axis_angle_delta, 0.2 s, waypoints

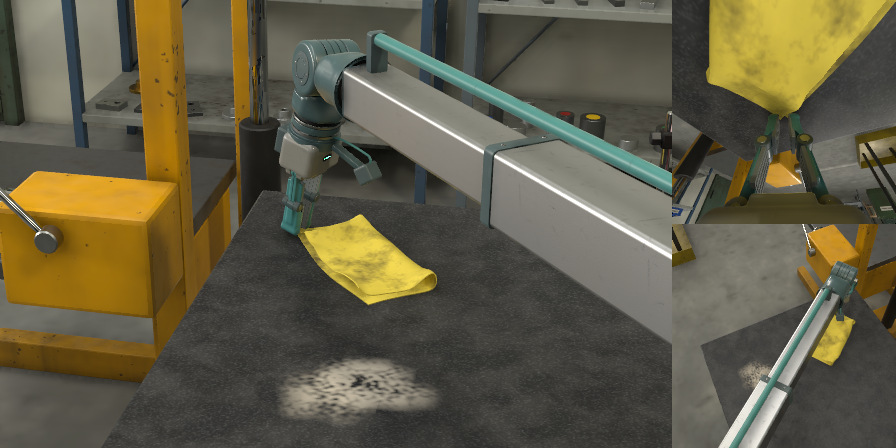R 895 667 899, 9 20 -98, -92 40 0, 12. Base. Camera -442 364 1547, 89 17 -43, 19 -98 1

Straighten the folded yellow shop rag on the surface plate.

position: -0.2 0.2 -0.1; gripper: 0.9
base: 0.0 0.0 0.0
